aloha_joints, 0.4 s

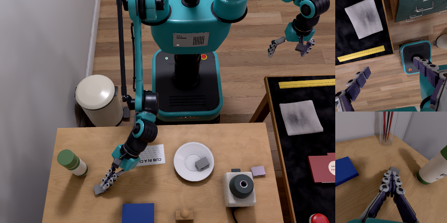R joints 1 61 130 -45 56 61, 831 -346 30, 55 -60 -58, -74 -68 1, 0. L joints 29 1 126 0 90 -29, 358 355 119, 0 0 -100, 0 -100 0, 116. Torso joints 110. Camera 1032 -101 1040, -43 -2 -90, 2 100 -3
[0.498, 0.023, 2.207, 0.000, 1.570, -0.498, 1.00, 0.024, 1.056, 2.266, -0.790, 0.972, 1.057, 0.00, 0.110]

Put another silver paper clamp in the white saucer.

[0.498, 0.021, 2.206, 0.000, 1.570, -0.498, 1.00, 0.025, 1.044, 2.214, -0.751, 1.012, 1.058, 0.00, 0.110]
